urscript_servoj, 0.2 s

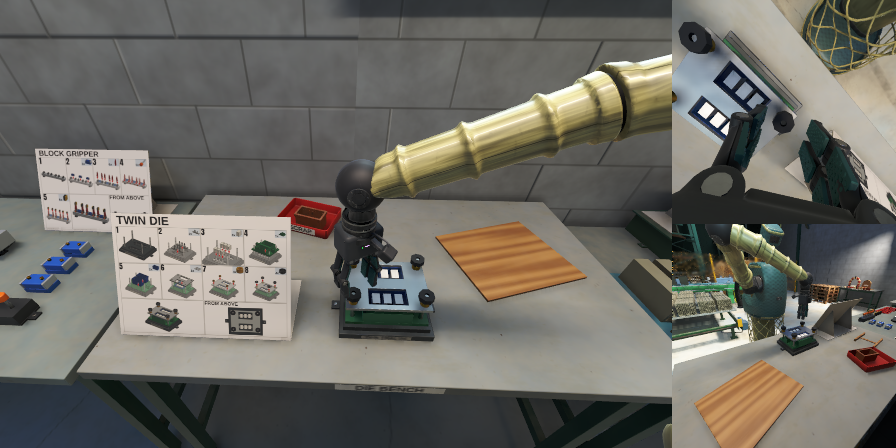R joints 128 32 56 126 -69 -64 54, 556 -49 181, 0 0 -100, -43 90 0, 54. Torso joints 639. Base. Camera 137 -1 660, 79 -1 -62, -1 -100 0
servoj([2.2324, 0.5619, 0.9860, 2.2007, -1.2042, -1.1172, 0.9389])
rq_move(131)
set_torso([0.639])
set_base([0.000, 0.000, 0.0000])

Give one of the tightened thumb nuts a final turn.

servoj([2.3011, 0.5961, 1.0306, 2.2200, -1.1192, -1.1815, 0.9170])
rq_move(108)
